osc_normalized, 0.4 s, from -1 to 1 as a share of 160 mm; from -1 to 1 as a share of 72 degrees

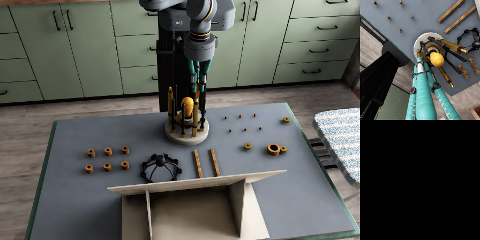R 388 35 178, 1 1 -100, 99 12 1, 15. Base. Camera 1279 -61 863, -72 3 -69, 3 100 1

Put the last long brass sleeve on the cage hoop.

[-0.001, 0.000, -0.004, 0.000, 0.000, 0.000, 0.53, 0.000, 0.000, 0.000]
